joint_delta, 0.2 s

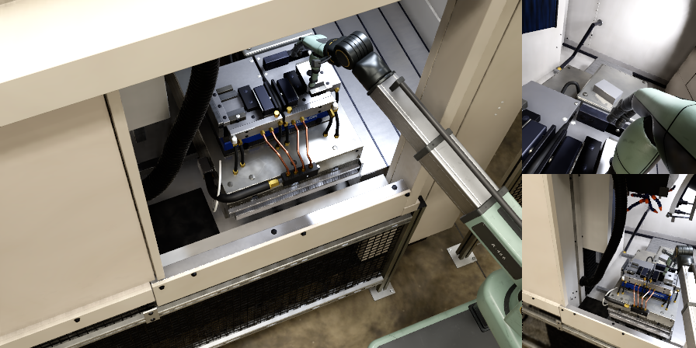R joints 71 105 159 159 -2 -65 25, 332 -774 85, 24 -3 -97, -3 -100 2, 89, tips 15 -5 124, 24 98 125, 6 99 125, -10 40 66. Torso joints 670. Camera 921 279 1757, -19 -43 -88, -93 38 2

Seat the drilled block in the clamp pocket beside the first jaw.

R516494506506495485458500t500499500i500501500m500501500r500500500
